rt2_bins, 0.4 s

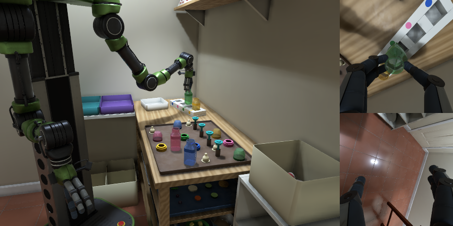R 471 -319 856, 66 -17 -73, 71 -18 68, 126, tips 0 -75 146, 12 74 147, -12 74 147. L 227 814 973, 0 -1 -100, -13 99 -1, 29, tips 0 21 145, 12 -24 146, -12 -25 146. Base. Camera 994 -642 1350, -51 80 -32, 84 54 0

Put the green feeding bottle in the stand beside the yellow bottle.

0 128 128 128 128 128 128 0 128 128 128 128 128 128 128 128 128 130 133 119 128 128 128 226 128 128 128 128 128 128 128 128 128 128 128 128
